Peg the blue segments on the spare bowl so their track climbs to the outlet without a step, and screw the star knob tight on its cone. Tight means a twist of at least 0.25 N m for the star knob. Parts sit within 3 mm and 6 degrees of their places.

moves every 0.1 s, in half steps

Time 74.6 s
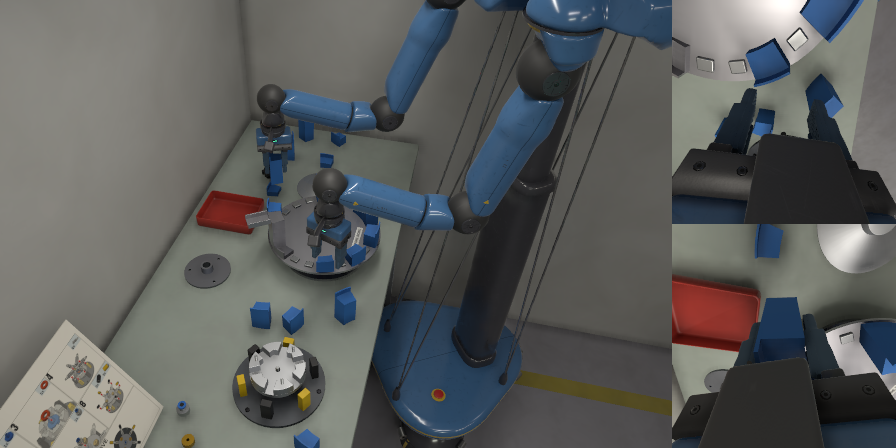C543 R463754580500600500600500508040e540712592 L500756491500600500584500446056e581714494

R522494429500584500500 L429534416498524500500
R523494423498580500500 L429538416500520502500
R527498416498570500500 L435542424500514502500
R528504412500556500500 L445542434498508502500
R524512432500534500500 L463536455498504502500
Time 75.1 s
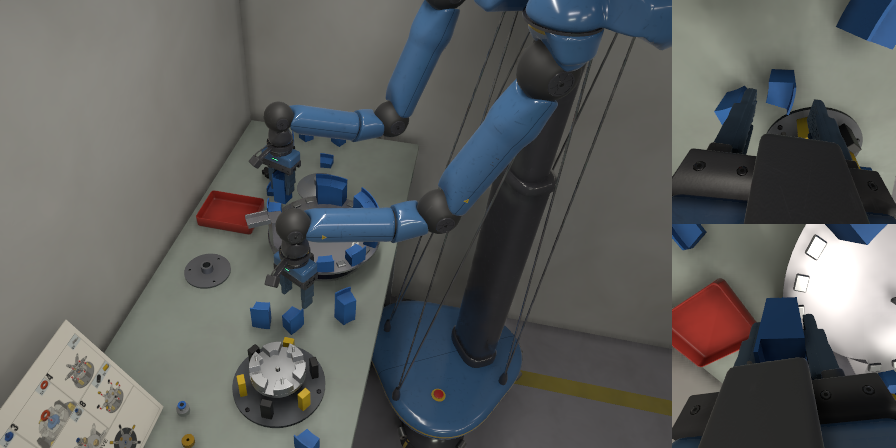C543 R470754558500600501585500447040e543712587 L483767471500600500576500434056e563707487

R514516458 L481528477
R508512481 L493516494
R503504497 L498504502
L500500502500500500500
hold
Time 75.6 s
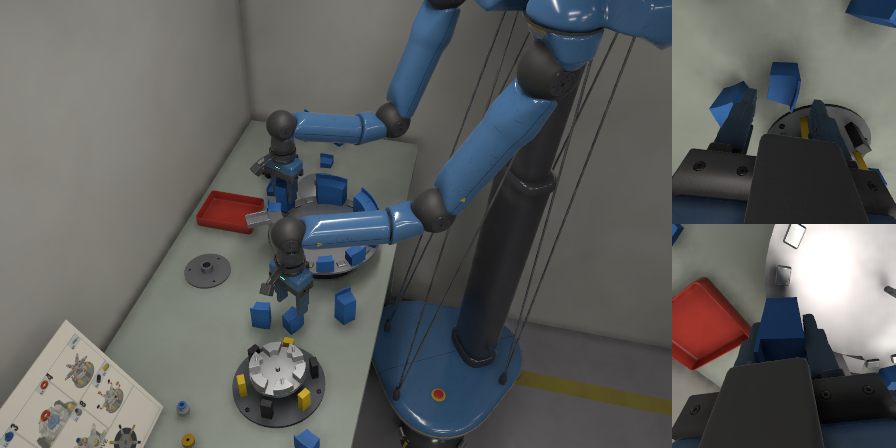C543 R471757554500600500583500445040e544712585 L482770470500600500575500434056e560705485

hold
R500506498 L500526500
R501514496 L500554500
R500516498 L500566502
R500514500 L500564502
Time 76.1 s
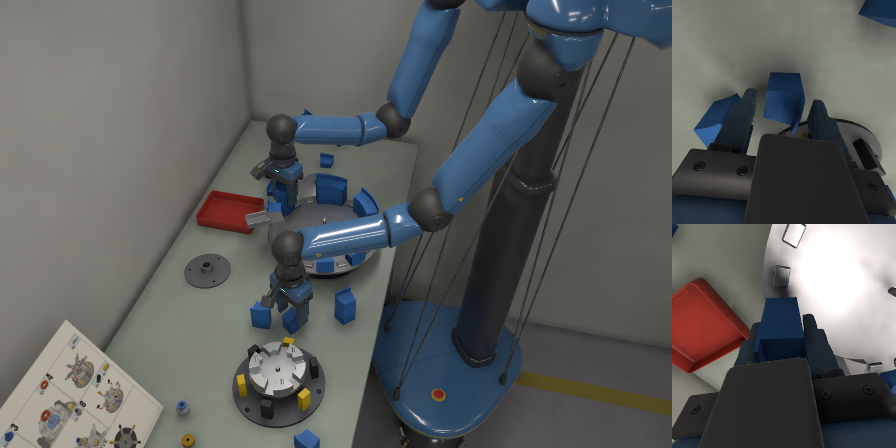C543 R471760554500600500583500445040e544712585 L481781470501600500575500434056e558704485

R500514500 L500554500
R500514500 L500538500500500502460
R500510500 L502520500500500502460
R502508500 L500504500500500500460
R500508500 L500500500500500500500
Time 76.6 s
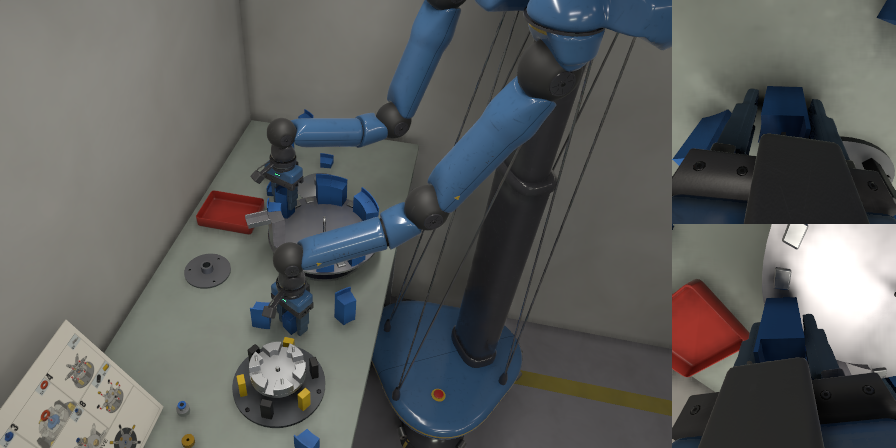C543 R471762554500600500583501445040e544712585 L481788470500600500575500434045e555703484

L500500500500500500460
L500500500500500500460
hold
hold
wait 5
L496500501
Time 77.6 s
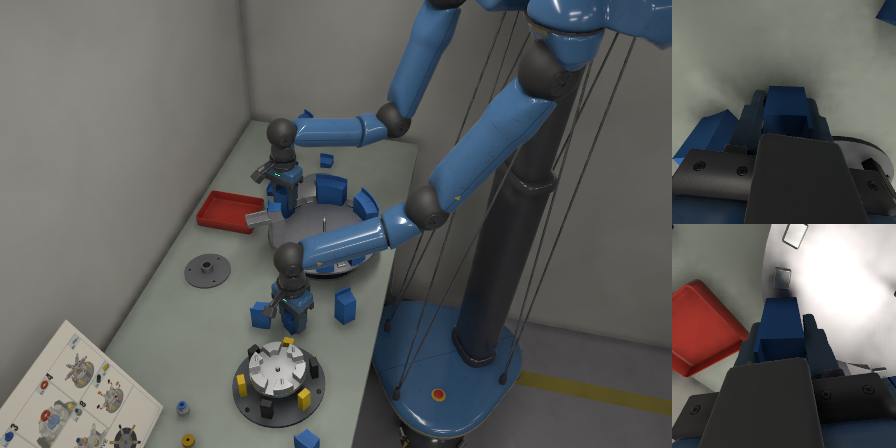C543 R471762554500600500583500445040e544712585 L482788470500600500575500434039e556703484

hold
hold
hold
R500504500500500500517 L500484500
R500500500 L500464502
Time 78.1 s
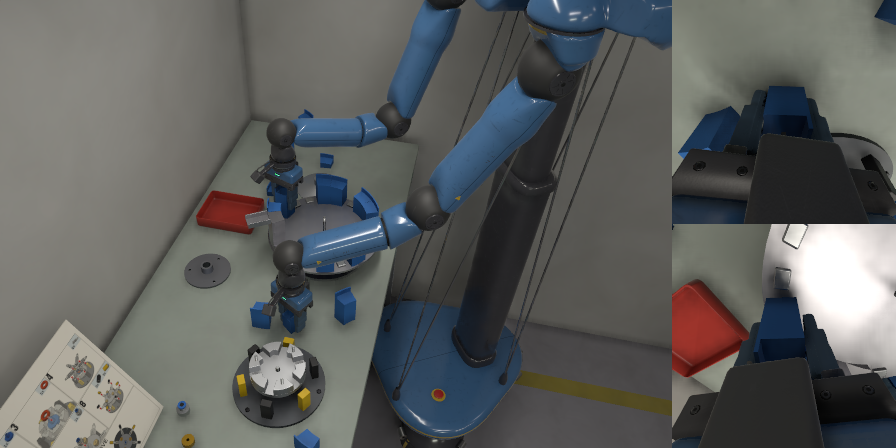C543 R471762554500600500583500445040e544712585 L481786470500600500575500434039e556703484

L505438507
L515416516
R500498500 L526408528500496500500
R500494500 L538414539500492498500
R500474500 L552430553500486498500
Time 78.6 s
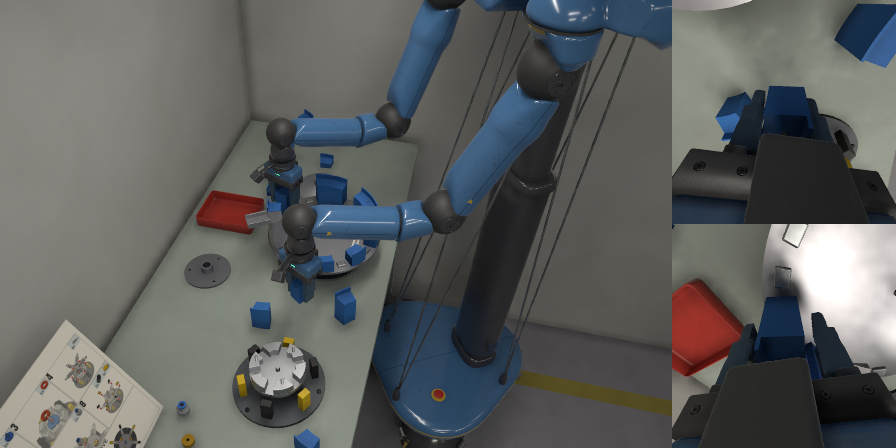C543 R471761554500600500583500445057e544712585 L488763477499600500578501438039e566709488

R500448500500500502500 L559446565500480498500
R500420502496500507500 L566462572500476498500
R500406508495502513500 L569474575500472498500
R510428537495506513500 L573482578502470498500
R521464570496512509500 L573484578502468500500
